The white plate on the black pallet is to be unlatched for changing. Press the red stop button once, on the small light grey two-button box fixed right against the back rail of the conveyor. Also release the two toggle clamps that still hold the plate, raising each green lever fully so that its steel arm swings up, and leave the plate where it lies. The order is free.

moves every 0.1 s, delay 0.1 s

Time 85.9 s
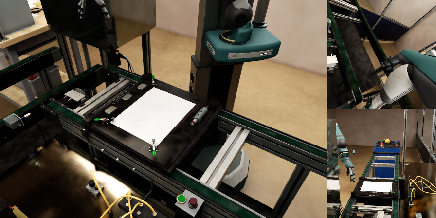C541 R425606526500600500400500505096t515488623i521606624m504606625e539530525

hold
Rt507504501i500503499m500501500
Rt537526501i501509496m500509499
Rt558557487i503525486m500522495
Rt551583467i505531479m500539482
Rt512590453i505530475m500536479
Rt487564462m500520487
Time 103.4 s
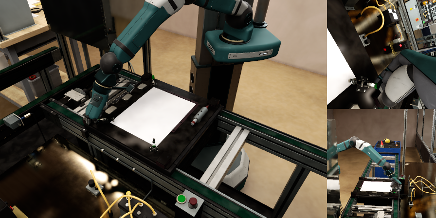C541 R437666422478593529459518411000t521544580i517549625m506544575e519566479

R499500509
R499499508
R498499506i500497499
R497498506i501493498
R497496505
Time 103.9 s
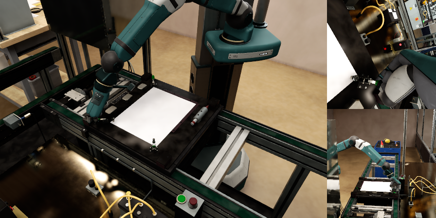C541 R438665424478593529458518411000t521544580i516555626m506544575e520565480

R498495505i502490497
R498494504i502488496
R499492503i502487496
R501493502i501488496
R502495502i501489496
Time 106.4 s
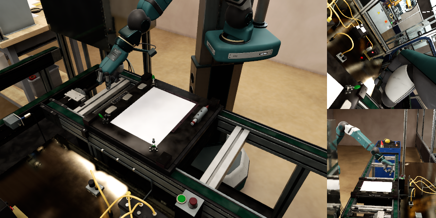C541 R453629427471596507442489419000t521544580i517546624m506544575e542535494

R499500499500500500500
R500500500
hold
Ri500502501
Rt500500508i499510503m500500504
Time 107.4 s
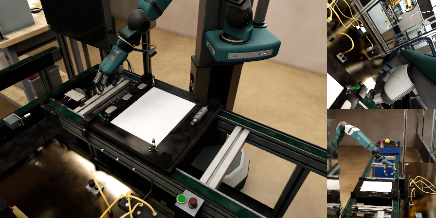C541 R452629427472596507442489419076t516501626i518596627m504587625e542535494

Rt499487497i503510497m500519500
Rm500510499
Rt500497499
hold
hold
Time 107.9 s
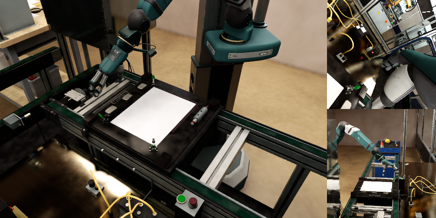C541 R452629427471596507442489419096t515488623i521603625m504606625e542535494

hold
hold
hold
hold
hold
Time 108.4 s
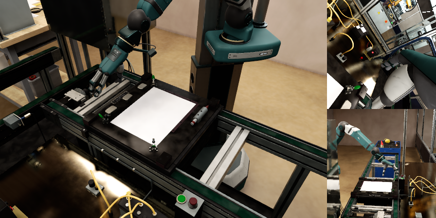C541 R452629427472596507442489419096t515488623i521603625m504606625e542535494

hold
hold
hold
hold
hold
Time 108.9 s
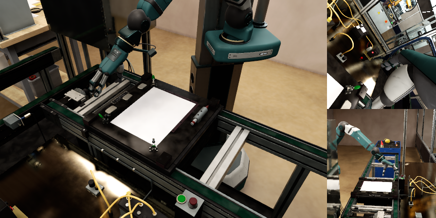C541 R452629427472596507442489419096t515488623i521603625m504606625e542535494

done
